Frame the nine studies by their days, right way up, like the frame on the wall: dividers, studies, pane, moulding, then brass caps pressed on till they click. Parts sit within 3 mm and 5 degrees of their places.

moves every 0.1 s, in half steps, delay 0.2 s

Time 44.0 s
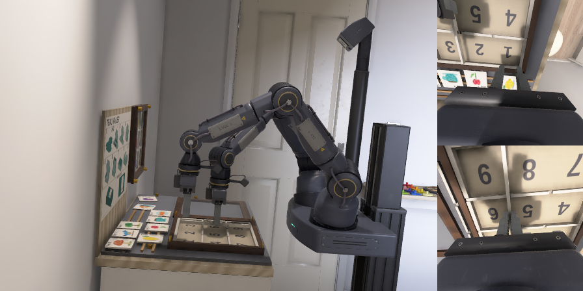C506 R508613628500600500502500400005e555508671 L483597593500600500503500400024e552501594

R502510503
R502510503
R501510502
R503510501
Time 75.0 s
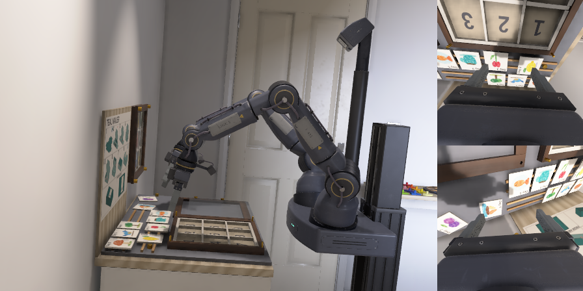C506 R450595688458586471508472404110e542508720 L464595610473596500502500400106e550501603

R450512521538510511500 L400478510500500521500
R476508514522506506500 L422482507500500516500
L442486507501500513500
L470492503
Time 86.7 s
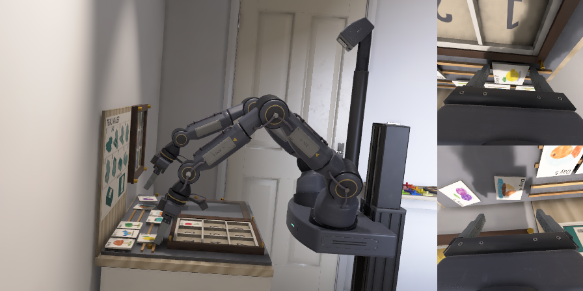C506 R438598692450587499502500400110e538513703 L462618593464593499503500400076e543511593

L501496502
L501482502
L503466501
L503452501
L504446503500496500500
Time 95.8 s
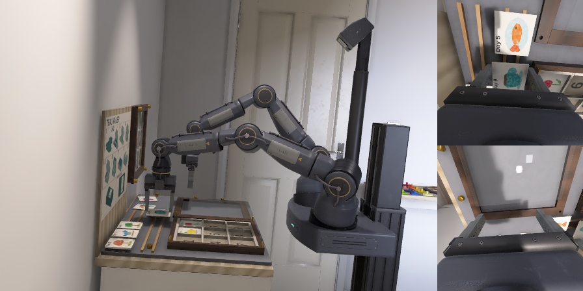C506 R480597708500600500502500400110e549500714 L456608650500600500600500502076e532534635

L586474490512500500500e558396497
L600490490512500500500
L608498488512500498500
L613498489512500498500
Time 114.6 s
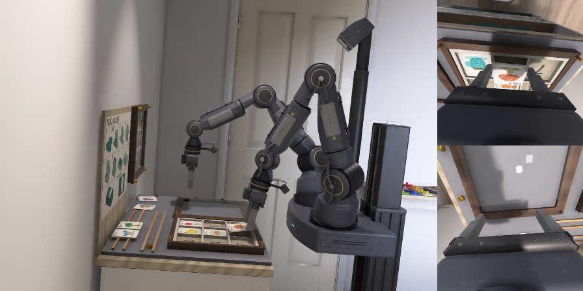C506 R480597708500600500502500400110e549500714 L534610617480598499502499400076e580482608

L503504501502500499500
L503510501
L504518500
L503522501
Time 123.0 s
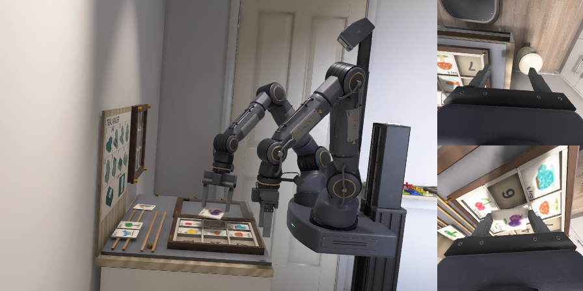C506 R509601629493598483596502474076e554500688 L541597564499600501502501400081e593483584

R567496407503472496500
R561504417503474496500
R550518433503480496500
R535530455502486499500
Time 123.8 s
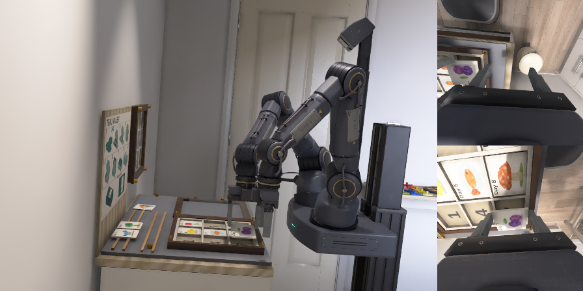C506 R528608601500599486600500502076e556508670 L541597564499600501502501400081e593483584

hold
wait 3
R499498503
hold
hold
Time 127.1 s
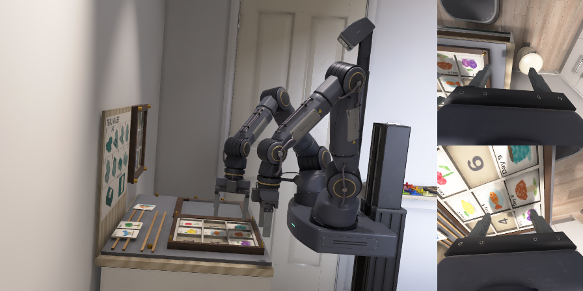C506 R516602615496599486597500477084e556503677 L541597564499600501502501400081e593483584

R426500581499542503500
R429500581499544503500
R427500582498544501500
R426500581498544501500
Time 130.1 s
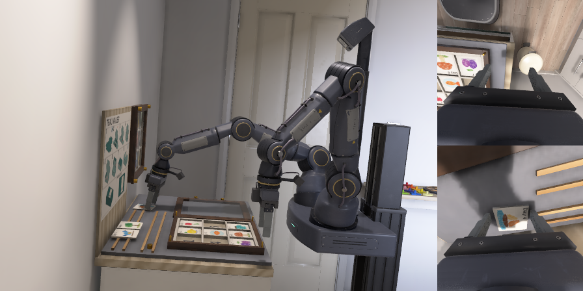C506 R442618692479598502488500401084e528534699 L541597564499600501502501400081e593483584

hold
hold
R501498502500498500488
hold
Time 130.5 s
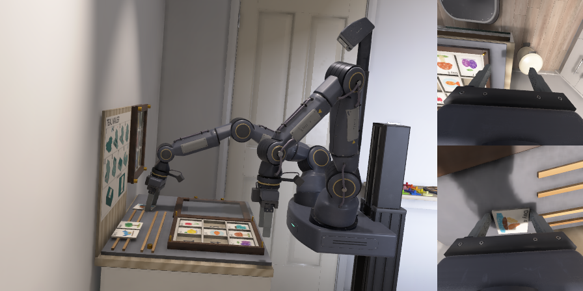C506 R442620691479598502488500401084e527535699 L541597564499600501502501400081e593483584

R503498501
hold
hold
hold
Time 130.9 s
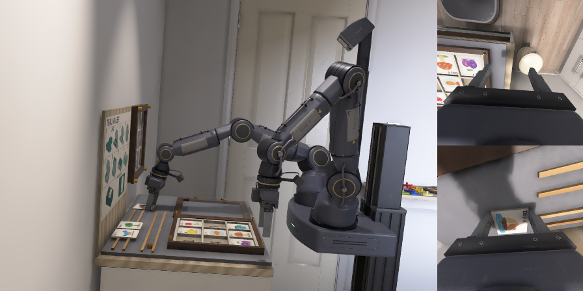C506 R442620691480598502488500401076e527535700 L541597564499600501502501400081e593483584

R501496502
R501482502
R503468501
R503452501
R504444500500502500500
R510434485500508500500
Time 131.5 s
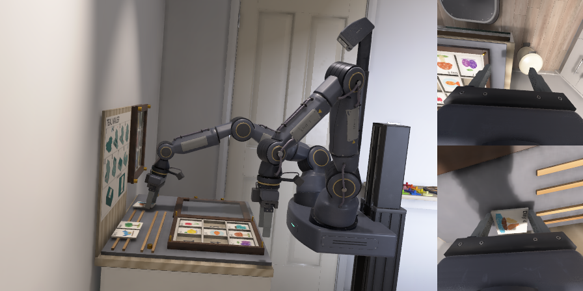C506 R442617691479598502488500401076e528533700 L541597564499600501502501400081e593483584

R524436466499514498500
R542456440497524499500
R557482418496534497500
R563498405496538497500
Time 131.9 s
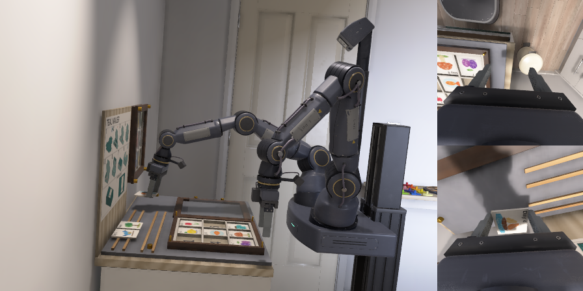C506 R444604688480598503483500401076e531526698 L541597564499600501502501400081e593483584

R565498404497538495500
R564500402495540496500
R564500402495540496500
R564500406496540497500
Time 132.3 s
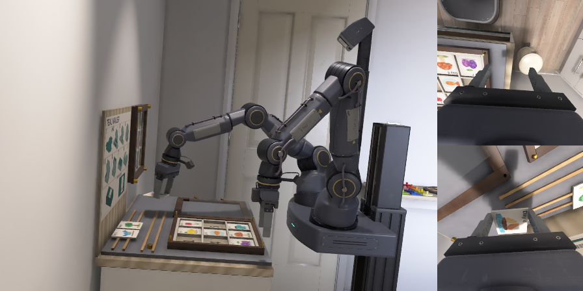C506 R458602667483598506455498411076e540518683 L541597564499600501502501400081e593483584

R565498404496540497500
R565498404496540497500e536508434
R563498405495538496500
R563498405495538496500
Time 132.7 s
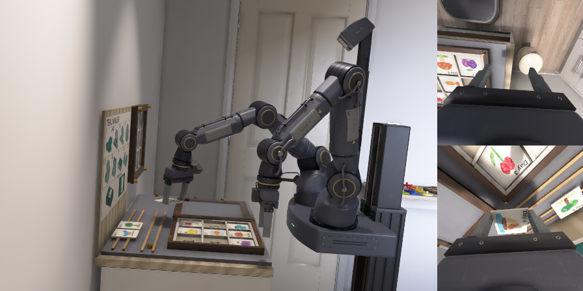C506 R471602647487599507432497427076e548518669 L541597564499600501502501400081e593483584

R564498402495540496500
R563500405496540497500
R564498402496540497500
R563498405496540497500
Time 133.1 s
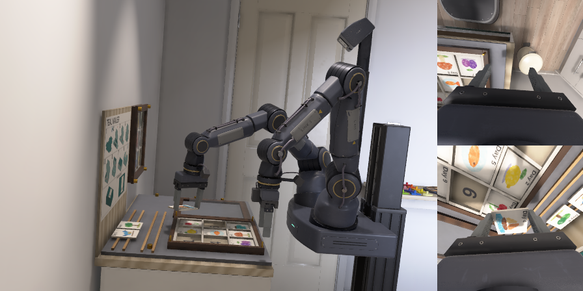C506 R484602626492599508414497449076e555521658 L541597564499600501502501400081e594483584

R563498405495540496500
R563500405495540496500
R561500408496538497500
R553512422496532497500
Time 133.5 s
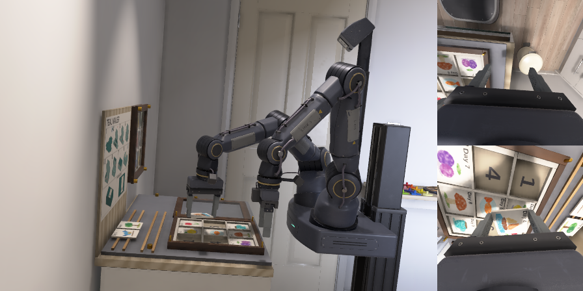C506 R497602606497600507403498476076e560529649 L541597564499600501502501400081e594483584

R543524437496526497500
R523534467
R509534491
R501522502498502501500
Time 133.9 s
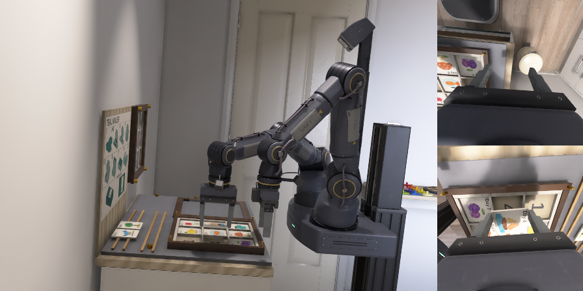C506 R507605591500600506400500496076e561537644 L541597564499600501502501400081e593483584

hold
hold
hold
R502504503
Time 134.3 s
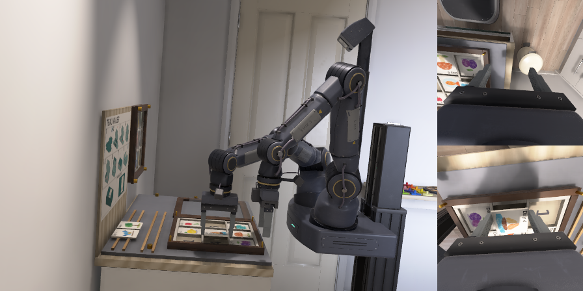C506 R507610590500600505400500498076e561539643 L541597564499600501502501400081e594483584

R500512504
R502520503
R502522503
R502518503
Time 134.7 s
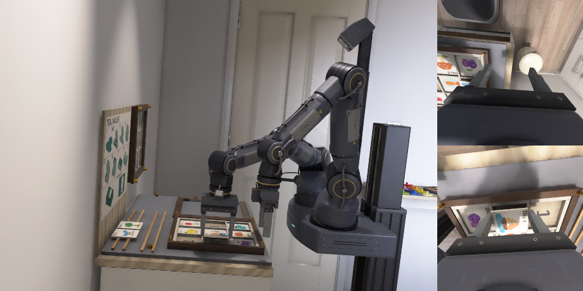C506 R507612590500600505400500498076e561540643 L541597564499600501502501400081e594483584

R502510503
hold
hold
hold
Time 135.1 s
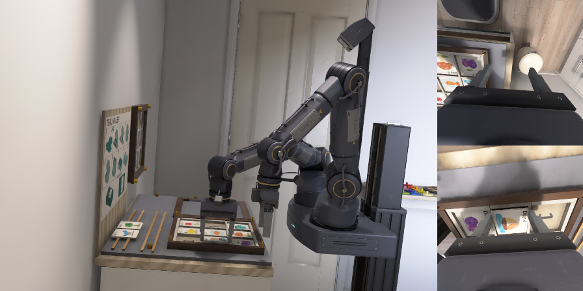C506 R507615590500600505400500498076e561541643 L541597564499600501502501400081e593483584

R501498502500498500510
R501498502500498500505
hold
hold
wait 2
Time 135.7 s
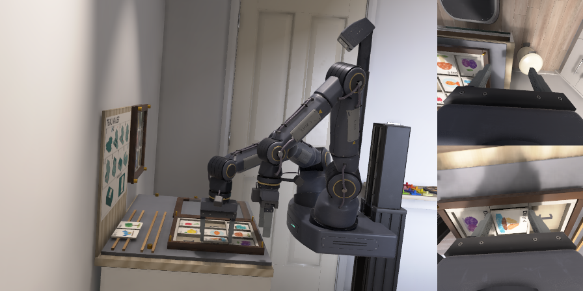C506 R507615590500600505400500498076e561541643 L541597564499600501502501400081e593483584

R504490503
R504476503
R502460503
R501450506
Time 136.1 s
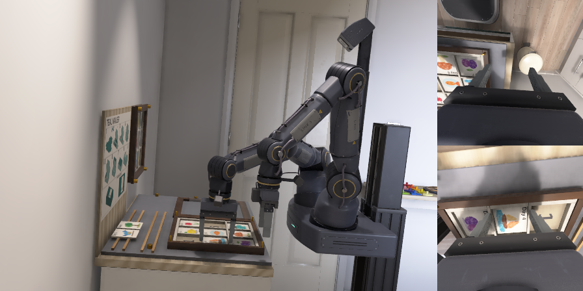C506 R507614590500600505400500497081e561540643 L541597564499600501502501400081e593483584

R500452525498494501500
R498458558497482499500
R498466591499472498500 L491498508
R497480609499466498500 L469500515
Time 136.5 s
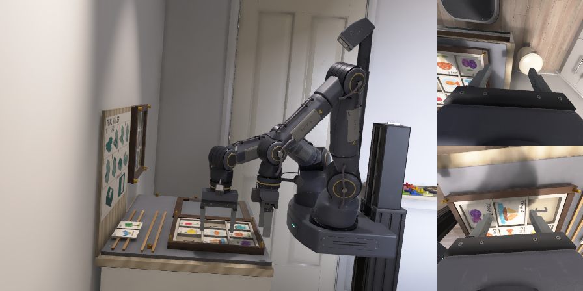C506 R507606592499600505400500496081e562535645 L541597564499600501502501400081e593483584

R496488615499464498500e512418550 L440502524499500503500
R493492619499464498500e506428556 L415504532499500507500
R494490620500464500500 L399506541499500507500
R497490617500464500500 L396506543499500507500
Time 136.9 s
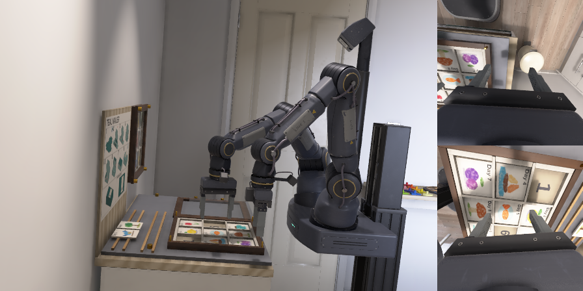C506 R506602612500600503403500474081e565515654 L534598566499600501502501400081e588484585

R497488617499464498500 L392504545499500507500e425526533
R497490617499464498500 L395504541500500509500e429530533
R496490619499464498500 L393506542500500509500
R495490618499464498500 L393506542500500509500
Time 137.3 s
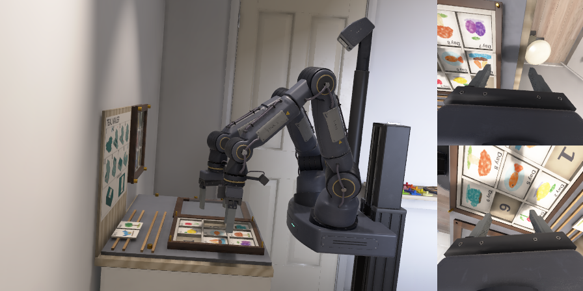C506 R504600639499600502415500447081e564500672 L510599575494600500502501400081e568490592

R496490615499464498500 L396504543499500507500
R495490618500464500500 L395504541499500507500
R495490606500468500500 L393504542499500507500
R496492583500474500500 L395506541500500509500
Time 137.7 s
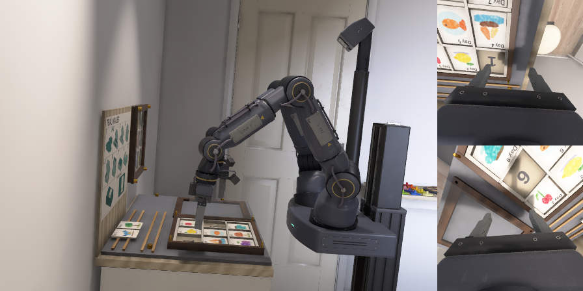C506 R502598660500600500429500429081e562495685 L490601582490599501502501400081e558495597

R501496550500484500500 L396506540500500509500
R501498522 L394506539500500509500
L395504541499500507500
L396506540499500507500
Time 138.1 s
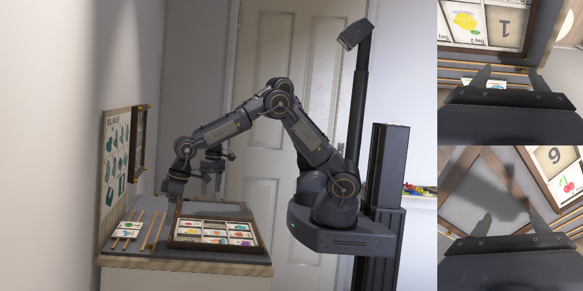C506 R501597679500600500444500417081e562492698 L464602592484599500502501400081e541511603

L411516534499500507500
R503498501 L436534525499500507500
L464544513
L487542505
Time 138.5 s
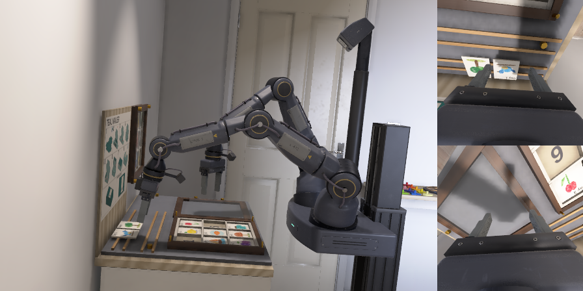C506 R501597679500600500444500417081e562492697 L446605598481598500502501400081e532524606

L498528501
L503512501
hold
hold
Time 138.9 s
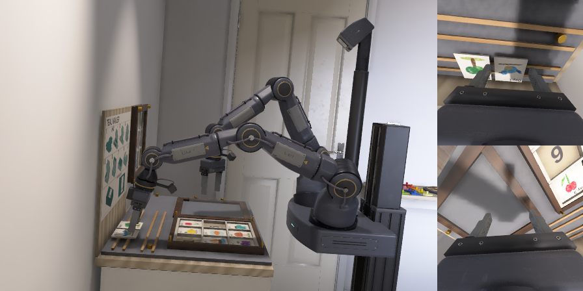C506 R501597679500600500444500417081e562492697 L441613600479598500502501400081e529533607

hold
hold
hold
L503496498
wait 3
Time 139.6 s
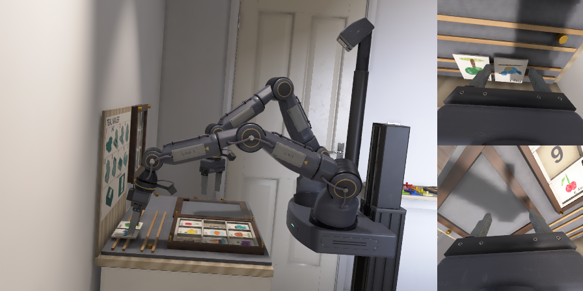C506 R501597679500600500444500417081e562492697 L441613600479598500502501400081e529533607

L493498499490500506500
L484496500479502512500
L478496501476504514500
L475496500477502515500
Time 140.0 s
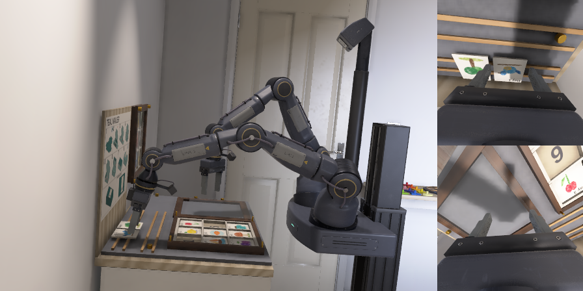C506 R501597678500600500444500417081e562492697 L440613600478597498502498400081e529533608

L477496499477502515500
L479496500476502514500
L488502500484502509500
L496508500
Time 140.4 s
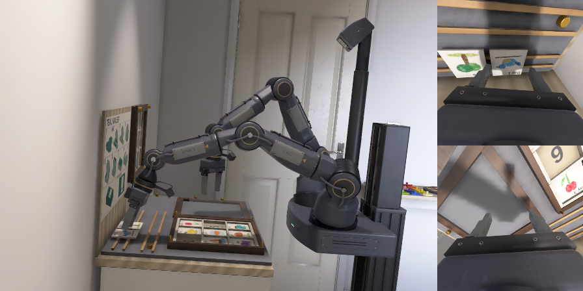C506 R501597679500600500444500417081e562492697 L435613599467592480501479402081e529534617

L502506495
L503502494
L502500492
L502498492
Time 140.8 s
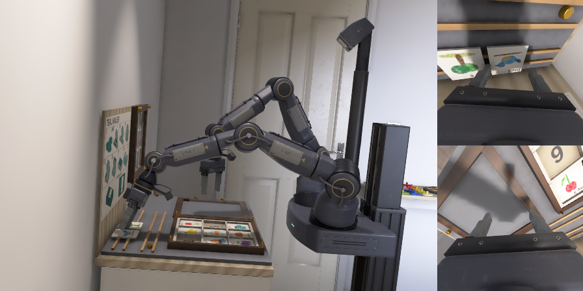C506 R501597679500600500444500417081e562492697 L433614599464590476502475403081e528535618

L502494495498500501500
L505490497500500500504
L513494502509498495500
L523498503519498489500
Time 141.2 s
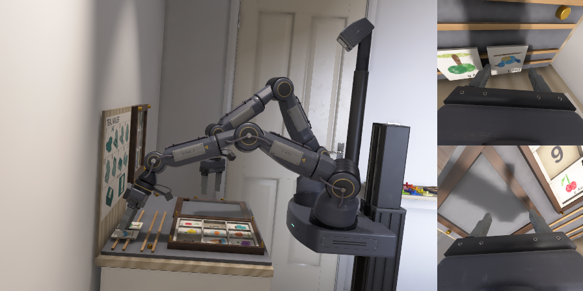C506 R501597679500600500444500417081e562492697 L433614598464590475502474403081e529534617

L527502503524498486500
L527502503524498486500
L527504503524498486500
L526502501523500487500
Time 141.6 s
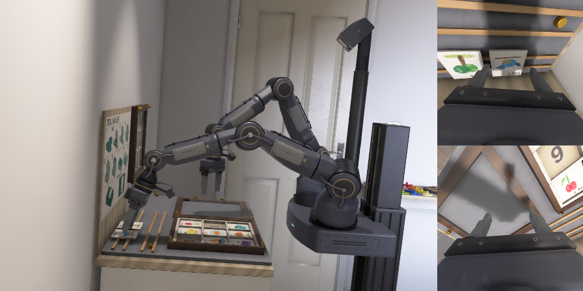C506 R501597679500600500444500417081e562492697 L437614598470594485502485401085e529533613

L519500501516500491500
L508498502
hold
hold
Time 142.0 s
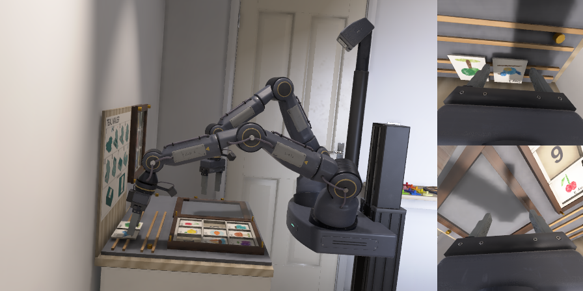C506 R501597679500600500444500417081e562492697 L441614599479598500502500400085e529533606

L503506501
L502514499497500499500
L502518499
L501514502
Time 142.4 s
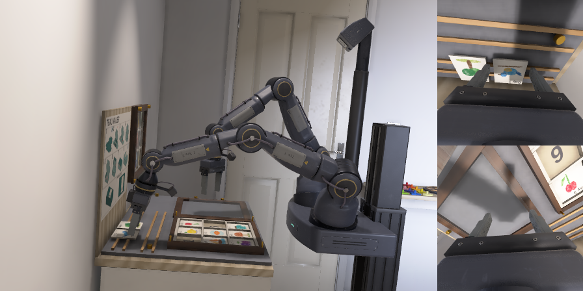C506 R501597679500600500444500417081e562492697 L441615599479598500502500400085e529533606

L503508501
hold
hold
hold
